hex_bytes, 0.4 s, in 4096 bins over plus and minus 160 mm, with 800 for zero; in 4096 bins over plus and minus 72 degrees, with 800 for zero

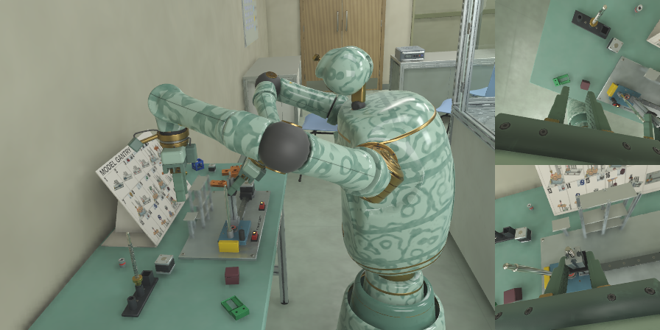R -89 541 1161, -67 74 10, 15 0 99, 29. L -184 406 865, -1 100 0, -3 0 100, 28. Base. Camera 704, -3 37 93, 100 8 0

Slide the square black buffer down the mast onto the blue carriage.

6547FF9D6800800800C3F800800800800800800BEA800800800
